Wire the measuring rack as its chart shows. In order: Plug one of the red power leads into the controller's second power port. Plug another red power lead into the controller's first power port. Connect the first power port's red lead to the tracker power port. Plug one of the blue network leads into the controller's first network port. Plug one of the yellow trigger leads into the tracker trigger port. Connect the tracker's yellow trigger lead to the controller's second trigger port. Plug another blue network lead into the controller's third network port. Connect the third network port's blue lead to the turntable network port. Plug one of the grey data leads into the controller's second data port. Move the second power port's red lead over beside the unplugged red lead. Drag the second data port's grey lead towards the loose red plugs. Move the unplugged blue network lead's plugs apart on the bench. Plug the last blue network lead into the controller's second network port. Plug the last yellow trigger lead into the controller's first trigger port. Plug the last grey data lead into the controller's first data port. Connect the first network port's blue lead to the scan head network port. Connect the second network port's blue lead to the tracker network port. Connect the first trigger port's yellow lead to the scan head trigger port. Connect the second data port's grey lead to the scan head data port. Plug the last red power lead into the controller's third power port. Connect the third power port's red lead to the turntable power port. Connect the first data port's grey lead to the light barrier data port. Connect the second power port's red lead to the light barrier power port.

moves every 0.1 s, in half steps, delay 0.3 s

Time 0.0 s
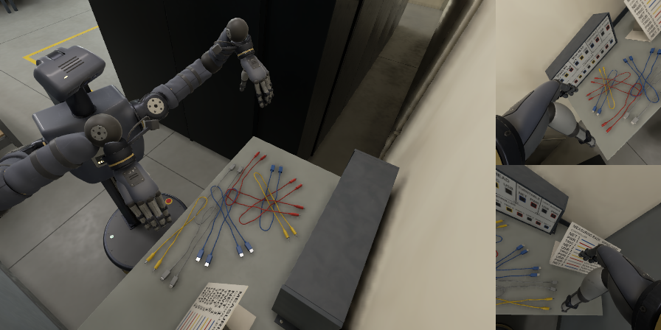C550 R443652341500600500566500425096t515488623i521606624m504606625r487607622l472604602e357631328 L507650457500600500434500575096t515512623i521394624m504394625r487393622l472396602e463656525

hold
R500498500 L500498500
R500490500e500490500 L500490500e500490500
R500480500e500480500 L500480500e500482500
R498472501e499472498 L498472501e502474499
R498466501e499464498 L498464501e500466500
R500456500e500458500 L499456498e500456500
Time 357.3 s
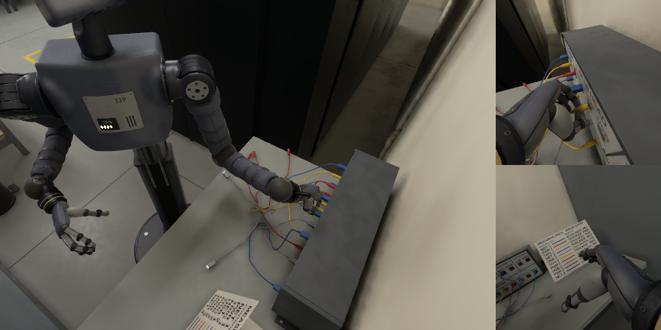C550 R396683339589546498508480402096t515488623i521606624m504606625r487607622l472604602e333672440 L565702370543587474447501415000t517464606i519443608m507456567r490460559l479460553e483689419

L514500482
L514500482m500499499r499499499l500499500e515496494
L513500480
hold
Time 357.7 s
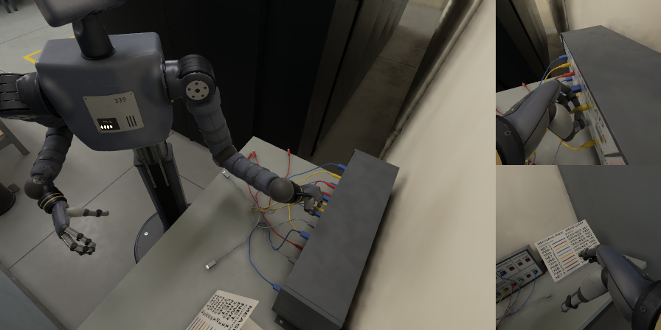C550 R396683339589546498508480402096t515488623i521606624m504606625r487607622l472604602e333672440 L566702369543587474447501415000t516464606i519443608m507456563r490459557l478459551e483689418

L511502482
hold
hold
L501500494500500500500t503488493i502514492
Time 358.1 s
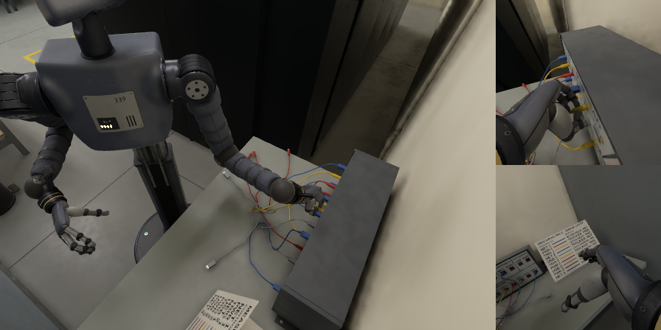C550 R396683339589546498508480402096t515488623i521606624m504606625r487607622l472604602e333672440 L566702369543587474447501415000t514464606i518442609m507455562r489458556l478458551e485689417

L494498505t500501500i500501500
L492498506t499502500i499499500
Lt499503500i497497499
Lt499504500i498496499
Lt500507501i498492499m500501503r500501502l500501501
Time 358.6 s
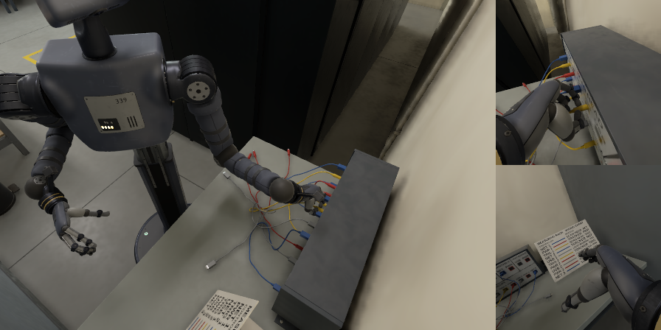C550 R396683338589546498508480402096t515488623i521606624m504606625r487607622l472604602e333672440 L566701369543586474447500415000t515464606i520442610m507455562r489458556l478458551e484689418

L501500502t502505501i499494499m500501507r501503503l501502505
Lm500502507r500501506l500501503
R502500499 L503502500t502501500m500501507l501501505
Li500501500m499500505r500501503l501501504
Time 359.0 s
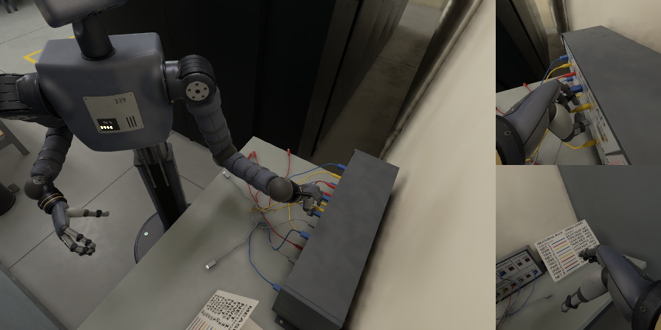C550 R396683338589546498508480402096t515488623i521606624m504606625r487607622l472604602e333672440 L565701369543587474447501415009t514470606i517436608m507456564r490459557l478459552e483689419

L500500500r500500502
Lt501500500m500499502r500500502l500501502
Lr500500502
Lr500500502l500500501
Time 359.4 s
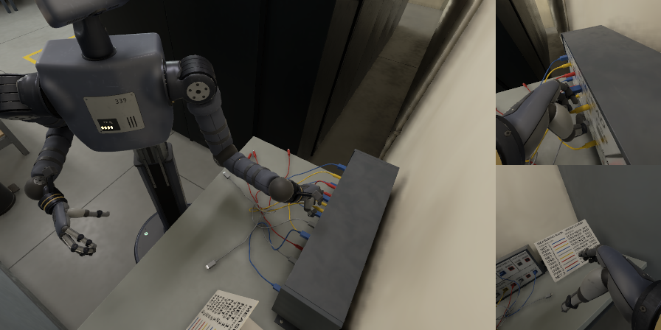C550 R396683338589546498508480402096t515488623i521606624m504606625r487607622l472604602e333672440 L565702370543587474447501415011t517472607i517434608m506457573r490460563l479461558e483689419

L494486505500498500500
L478458514500494500500
L467450520502482499500
L464466522500464497500e494502469
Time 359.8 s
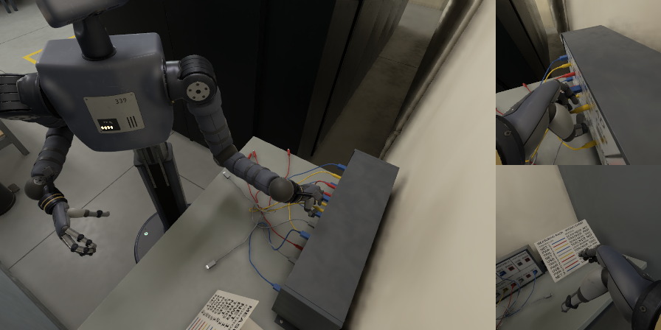C550 R396683338589546498508480402096t515488623i521606624m504606625r487607622l472604602e333672440 L565701370543587474447501415011t517472607i517435608m507456574r490460565l478461559e483689419

L467480522498450497500e492500456
L468486521498442497500e472500429
R500500500 L468488521499442498500e447496399
L467490520500442500500e440486390
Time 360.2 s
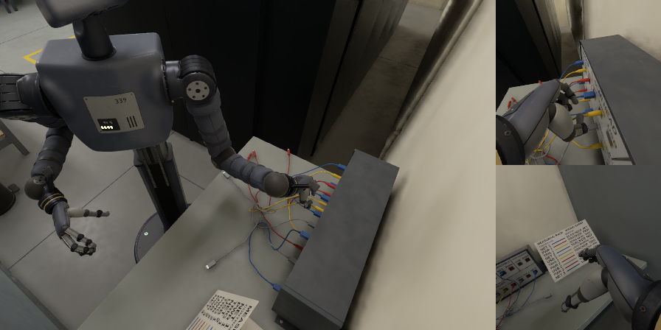C550 R396683338589546498508480402096t515488623i521606624m504606625r487607622l472604602e333672440 L559693374548586483464501407011t517472607i517435608m507456574r490460566l478461559e482689416

L470492517502442499500e449476391
L476496515502442499500e464466395
L482500513502442499500e479460401
L487502510502442499500e491454407
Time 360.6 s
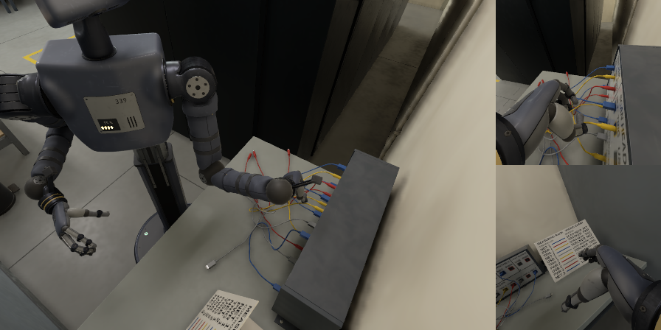C550 R396683338589546498508480402096t515488623i521606624m504606625r487607622l472604602e333672440 L552690380552585503506500400011t517472607i517435608m507456574r490460566l478461559e473688397

L489504508502444499500e501448412
L489504508500444500500e512444419
L488504511500444500500e523440423
L490504510501444502500e530436430
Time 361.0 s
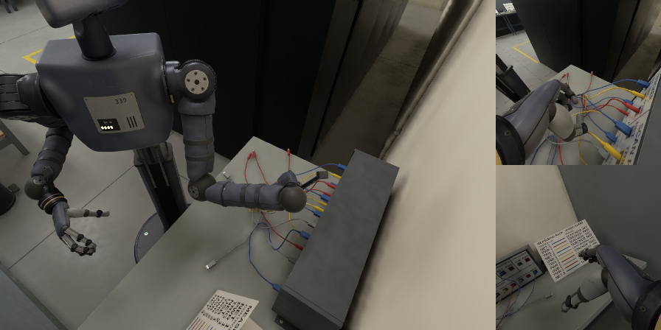C550 R396683338589546498508480402096t515488623i521606624m504606625r487607622l472604602e333672440 L548690383547585525548500412011t517472607i517435608m507456574r490460566l478461559e468680376

L491504512500444500500e539434438
L491504512500444500500e545436449
L492504509500452500500e544444462
L493502508500464500500e536456475
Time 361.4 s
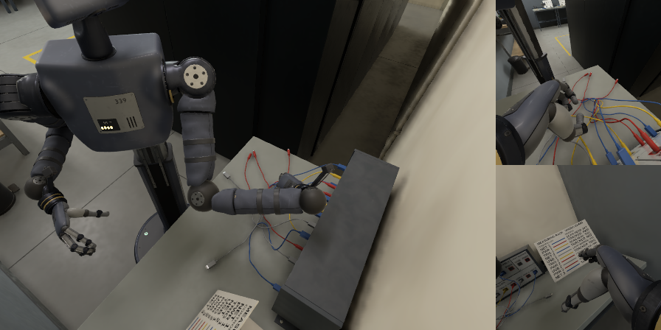C550 R396683338589546498508480402096t515488623i521606624m504606625r487607622l472604602e333672440 L545691386532585542579500439011t517472607i517435608m507456574r490460566l478461559e472667359

L495500506500476500500e525472486
L498500504500486500500e515486494
hold
hold
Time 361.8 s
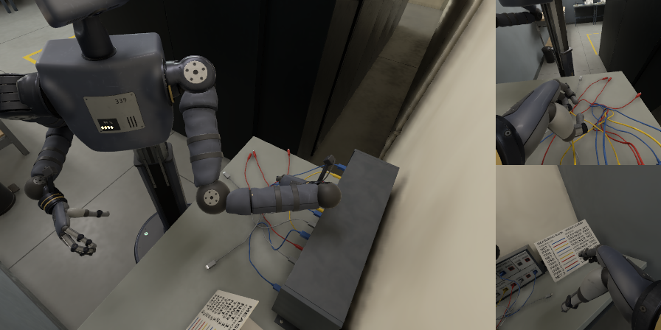C550 R396683338589546498508480402096t515488623i521606624m504606625r487607622l472604602e333671440 L543692389517585550595500468011t517472607i517435608m507456574r490460566l478461559e480655350

hold
hold
hold
L497498500
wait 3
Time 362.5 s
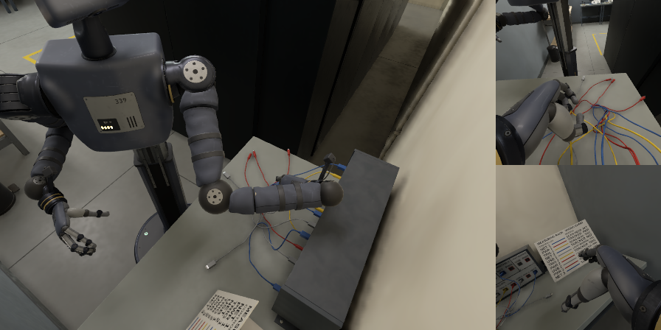C550 R396683338589546498508480402096t515488623i521606624m504606625r487607622l472604602e333672440 L543692389515585551596500472011t517472607i517435608m507456574r490460566l478461559e482653350

L479512518498488501500t500503500i500497500e496488491
L454526539497476500500e493474480
L434536552497466500500e496460475
L421544559498462501500e508450474
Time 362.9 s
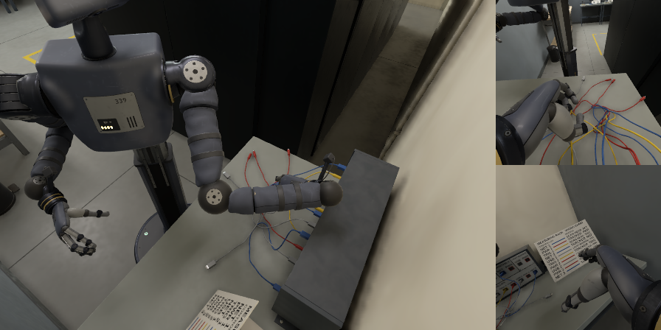C550 R396683338589546498508480402096t515488623i521606624m504606625r487607622l472604602e333672440 L542692389514585551596500472011t517472607i517435608m507456574r490460566l478461559e482653349

L418550561498460501500e523446478
L417554559497460500500e530464490
L417558557497462500500e522498506
L419562555498464501500e513528518
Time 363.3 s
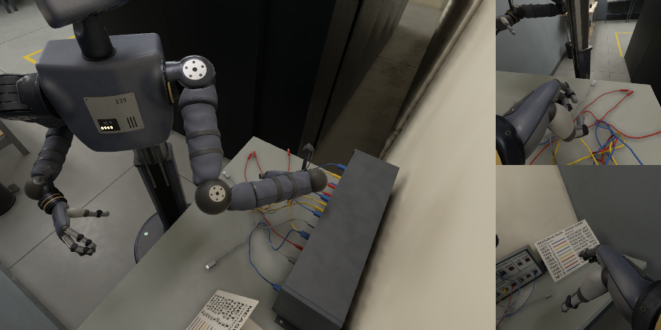C550 R396683338589546498508480402096t515488623i521606624m504606625r487607622l472604602e333672440 L527701401501586551600500498015t518474607i517432608m507456574r490460566l478461559e481646345

L419564553498468501500e508542524
L421566551500468500500e508546527
L421568549500468500500e511548532
L426564548500470500500
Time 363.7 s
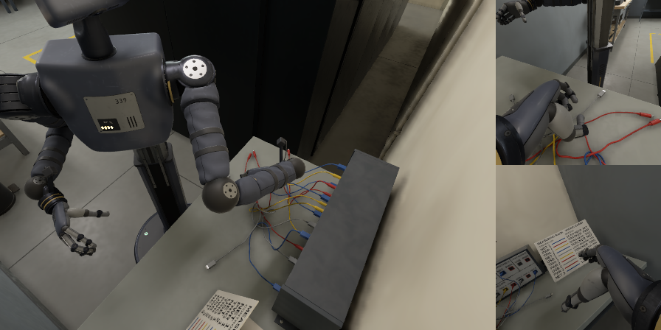C550 R396683338589546498508480402096t515488623i521606624m504606625r487607622l472604602e333672440 L511712412488586549597500523015t518474607i517432608m507456574r490460566l478461559e486644345

L442550539500478500500
L459536526499484498500
L475522514497490500500
L488510507
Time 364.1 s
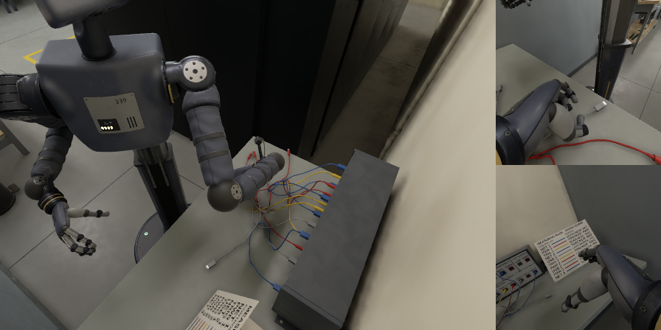C550 R396683338589546498508480402096t515488623i521606624m504606625r487607622l472604602e333672440 L491728424476586545589500546015t518474607i517432608m507456574r490460566l478461559e488654352

hold
hold
hold
L490516517502492499500
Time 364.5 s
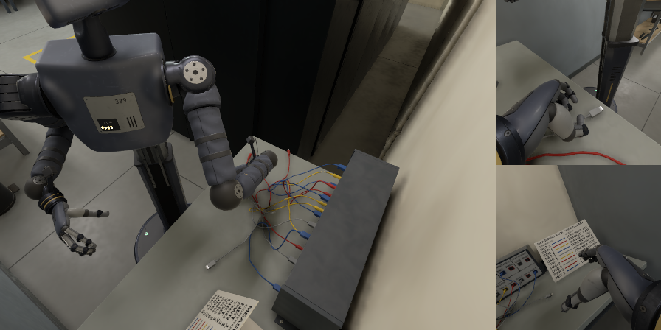C550 R396683338589546498508480402096t515488623i521606624m504606625r487607622l472604602e333672440 L487732426474587542586501552015t518474607i517432608m507456574r490460566l478461559e489659355

L484534532503484500500
L482540536501484502500
L486536531500486500500
L490532520
L493524510
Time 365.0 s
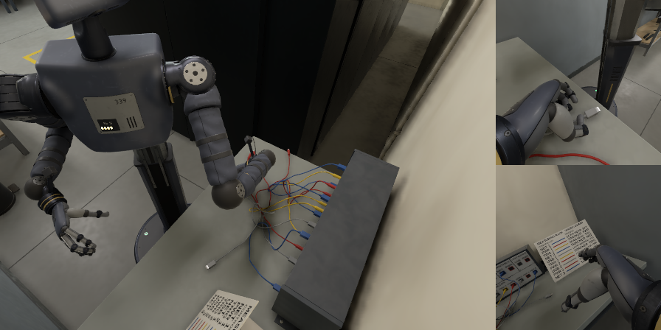C550 R396683338589546498508480402096t515488623i521606624m504606625r487607622l472604602e333672440 L485736429472586542583500556015t518474607i517432608m507456574r490460566l478461559e491662359

R499500498 L495514504
L498504501
hold
Lt500496500i500504500
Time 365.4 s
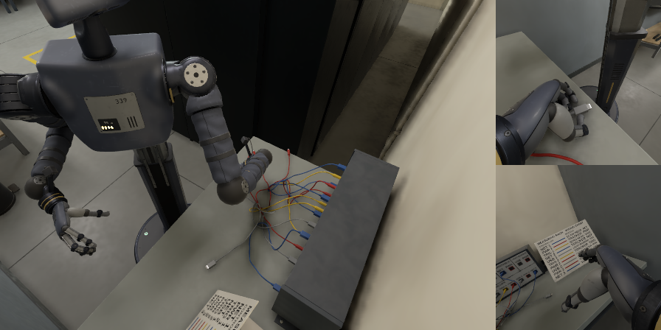C550 R396683338589546498508480402096t515488623i521606624m504606625r487607622l472604602e333672440 L482743434469586540579500561015t518474607i517432608m507456574r490460566l478461559e492667365

Lt500495500i500505500
Li500505500
Li501505500
Li501505500
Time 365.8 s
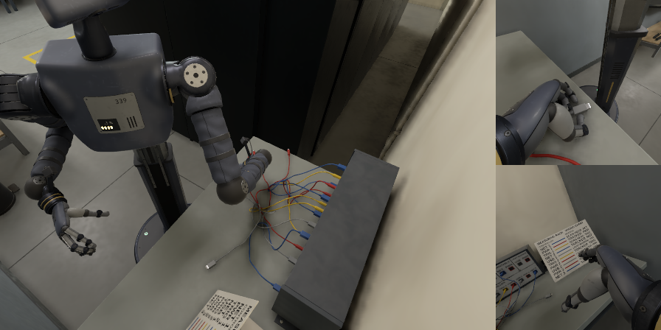C550 R396683338589546498508480402096t515488623i521606624m504606625r487607622l472604602e333672440 L482744434469586540579500561014t518474607i517432608m507456574r490460566l478461559e492667365

Lt500498500i501505500
Li500501500
Lt501492496i501508495m500500499r500499499l501500499
Lt502484490i503516489m500500497r500500497l501500497
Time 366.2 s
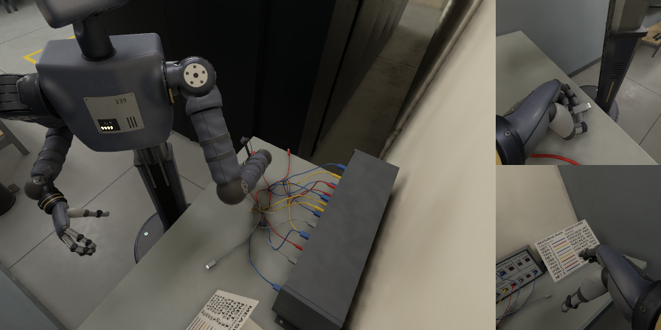C550 R396683338589546498508480402096t515488623i521606624m504606625r487607622l472604602e333672440 L482743434469586540579500561007t518469607i518438608m507456574r490460566l478461559e492667365

Lt503478486i505522484
Lm500500497r500500497
Lt502476486i505524484m500500497r500500497l501500498
Lm500500497l501499498
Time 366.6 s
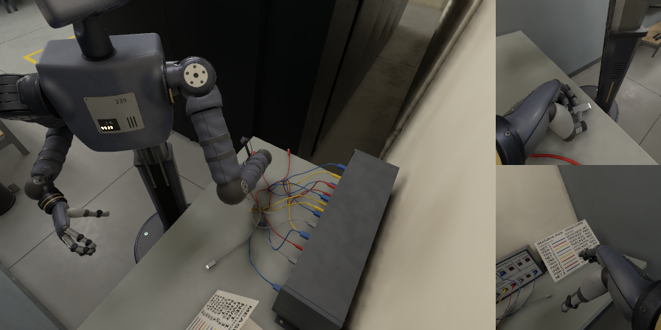C550 R396683338589546498508480402096t515488623i521606624m504606625r487607622l472604602e333672440 L482743434469586540579500561005t518468606i518440608m507456573r490460564l479461558e492667365

Lt502476485i505524483m500500497r500500497l500500498
Lt502476484m500500497l500500498
L501496502m500500497r500499497l500500498
L507472500500504500500
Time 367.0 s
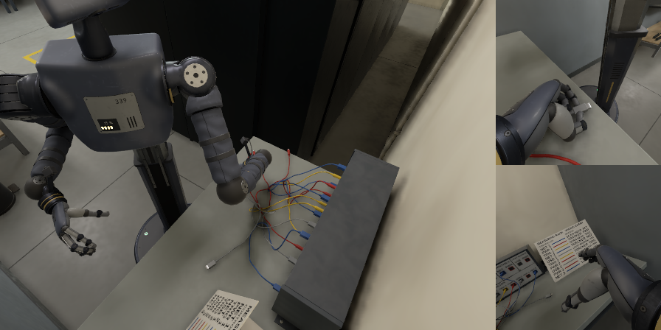C550 R396683338589546498508480402096t515488623i521606624m504606625r487607622l472604602e333672440 L482743434469586540579500561004t519468607i518440609m507456569r490460561l479461555e492667365

L519446496500510500500m500500497l500499498
L546432488500528500500
L574430482500544500500m500499498r500499499
L589430479500552500500
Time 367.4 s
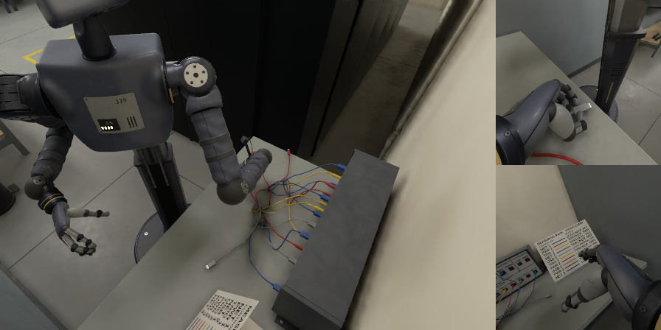C550 R396683338589546498508480402096t515488623i521606624m504606625r487607622l472604602e333672440 L483741434470586540580500560004t519468607i519441609m507456565r490459558l479460553e492666364

L593432481501554502500r499499499l500499499
L591436482501556502500
L588440481500556500500
L584444482500556500500i505524482r500499499
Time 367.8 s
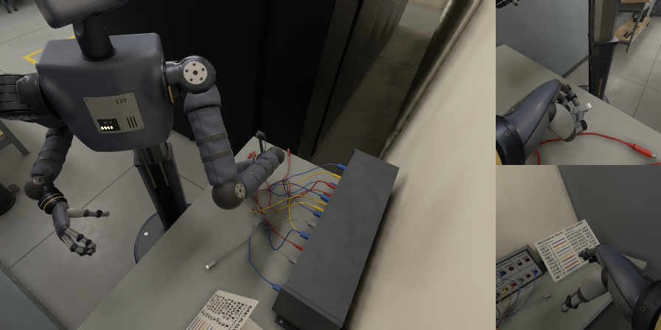C550 R396683338589546498508480402096t515488623i521606624m504606625r487607622l472604602e333672440 L497726431482587547593500536004t519467607i519440609m507455563r490459557l478459552e489658355

L582448483502556499500e486470478
L581452482502556499500e495458474
L580456483502554499500e502450473
L576460485502554499500e504448475
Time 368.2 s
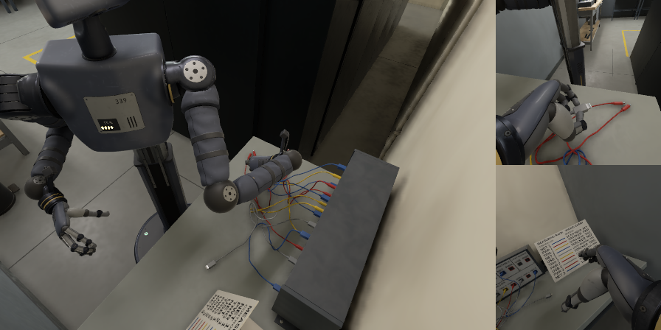C550 R396683338589546498508480402096t515488623i521606624m504606625r487607622l472604602e333672440 L517713428502587550600500496004t519467607i519440609m507455563r490458556l478458551e485653350

L575462487500554500500e503450478
L575464487500554500500e507450480
L572466489502552499500e502460483
L560472490502544499500
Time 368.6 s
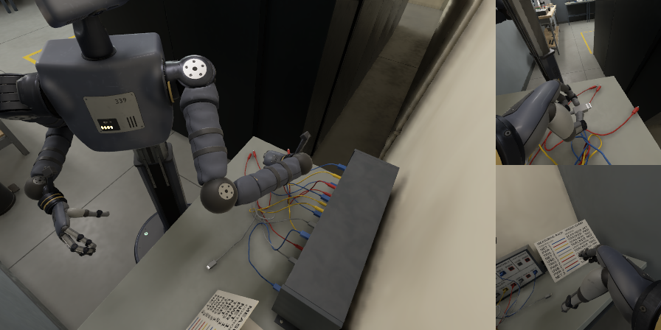C550 R396683338589546498508480402096t515488623i521606624m504606625r487607622l472604602e333671440 L535703424522587545590500456004t519467607i518440609m507455563r490457556l478458551e485643344

L544478492502532499500
L524488495502518499500
hold
hold
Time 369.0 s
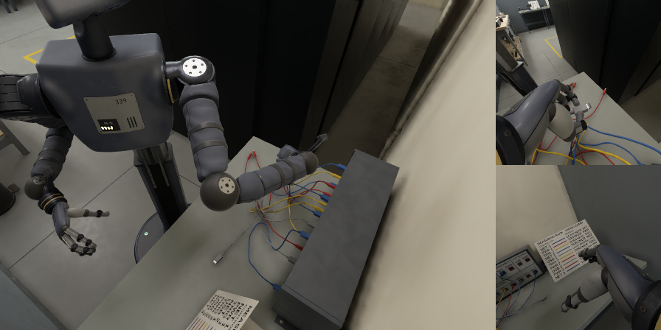C550 R396683338589546498508480402096t515488623i521606624m504606625r487607622l472604602e333672440 L551696421537587534567500426004t519467607i518440609m507455563r490457556l478458551e486635341

hold
hold
hold
Le489528508
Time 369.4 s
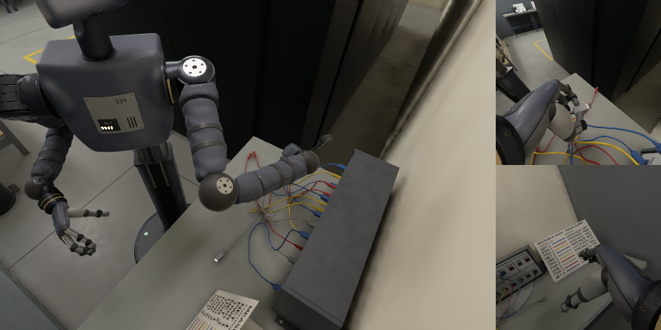C550 R396683338589546498508480402096t515488623i521606624m504606625r487607622l472604602e333672440 L554694420540586531561500421004t519467607i518440609m507455563r490457556l478458551e485635341

Le474560519
Le470574527
Le472576533
Le477574540
Le481572544
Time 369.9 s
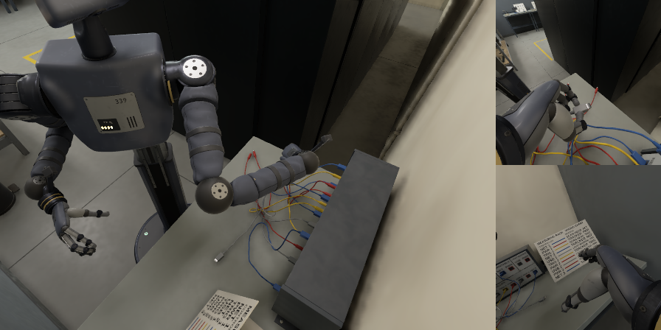C550 R396683338589546498508480402096t515488623i521606624m504606625r487607622l472604602e333672440 L554694420540586532561501421004t519467607i518440609m507455563r490457556l478458551e482641343

Le483570550
Le486568555
Le490564560
Le495560564
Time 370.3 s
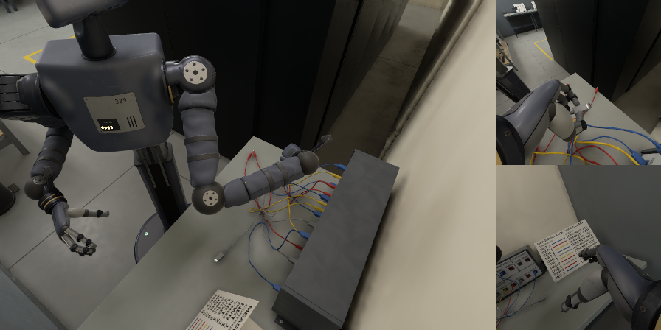C550 R396683338589546498508480402096t515488623i521606624m504606625r487607622l472604602e333672440 L554694420540586532561501421004t519467607i518440609m507455563r490457556l478458551e477657351

Le500542550
hold
hold
hold
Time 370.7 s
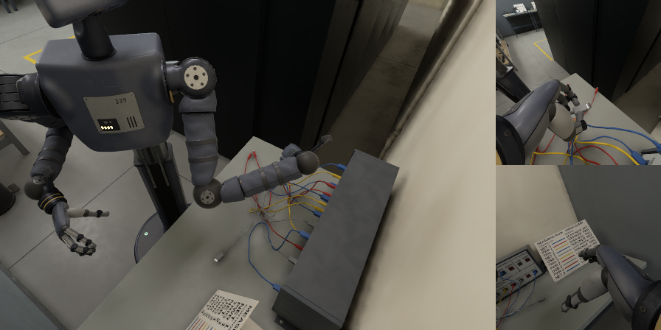C550 R396683338589546498508480402096t515488623i521606624m504606625r487607622l472604602e333672440 L554694420540586532561501421004t519467607i518440609m507455563r490457556l478458551e474671364

hold
Le501516522
Le503534548
Le505540561
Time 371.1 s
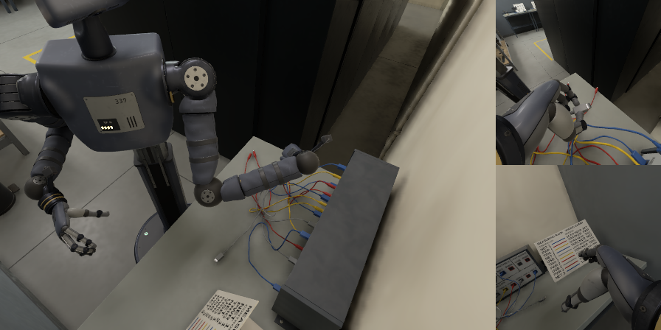C550 R396683338589546498508480402096t515488623i521606624m504606625r487607622l472604602e333672440 L554694420540586531561500421004t519467607i518440609m507455563r490457556l478458551e474673367

Le508536564
Le509532566
L500500497498504501500e508526561
L496498481498516501500e491522549
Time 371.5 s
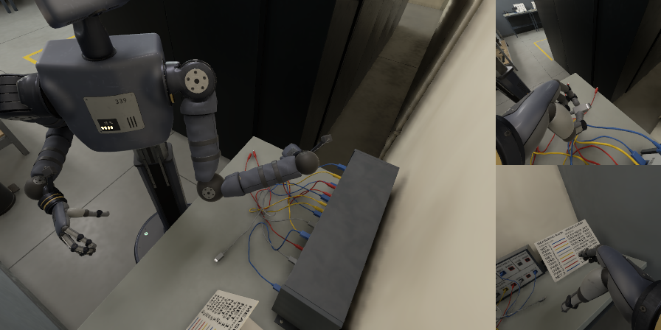C550 R396683338589546498508480402096t515488623i521606624m504606625r487607622l472604602e333672440 L554694420540586532561501421004t519467607i518440609m507455563r490457556l478458551e475679375

L490494460497532500500t501477484i506524481r500499500e473522548
L486492441499546498500e467524562
L483492430500554500500e471522574
L484492425500558500500e478516571
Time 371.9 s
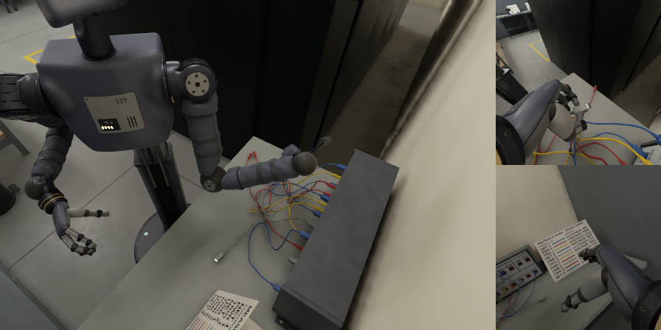C550 R396683338589546498508480402096t515488623i521606624m504606625r487607622l472604602e333672440 L554694418541586529557501418004t519467607i518440609m507455563r490457556l478458551e475685388

L487492425500558500500e486512565
L485494424498558501500e493508558
L486496421498560501500e497506550
L484506415500560500500e489504536
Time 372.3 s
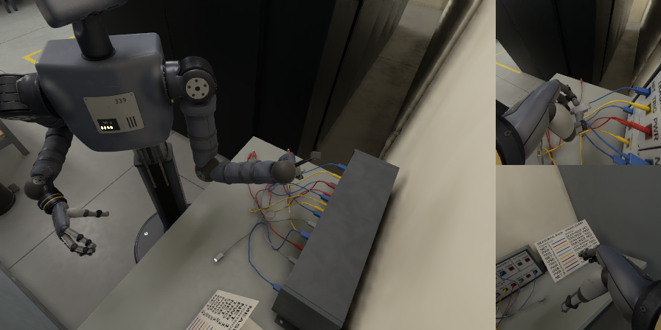C550 R396683338589546498508480402096t515488623i521606624m504606625r487607622l472604602e333672440 L550692401550586509517500402004t518467607i518440609m507455563r490457556l478458551e469690402

L482516406502558499500e495502534
L479530396503556498500e497500530
L482540396503554498500e499500518
L499534416500538497500e507500502
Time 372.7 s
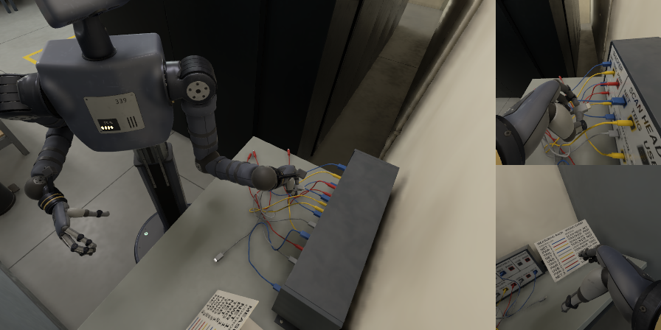C550 R396683338589546498508480402096t515488623i521606624m504606625r487607622l472604602e333672440 L547692385549587490479501402004t518467607i518440609m507455563r490457556l478458551e467691412

L518520444500520497500
L519510468499510498500
L511504484
L505500496500502500500
